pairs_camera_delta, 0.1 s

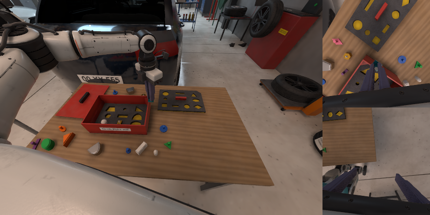R 442 74 184, 0 65 76, 96 22 -19, 128. L -54 -54 569, 0 66 75, 67 56 -49, 11. Base. Head 17 49. Camera 521, 0 -65 -76

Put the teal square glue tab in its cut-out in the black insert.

R: position x=+0 y=+0 z=+0 rotation rx=+0.0 ry=-0.1 rz=+0.1 | L: position x=+40 y=-5 z=+34 rotation rx=+0.6 ry=+0.2 rz=-0.1 grip=-11 | base forward=+0 left=+0 turn_left=+0.0 | head pan=-0.1 tilt=+0.0
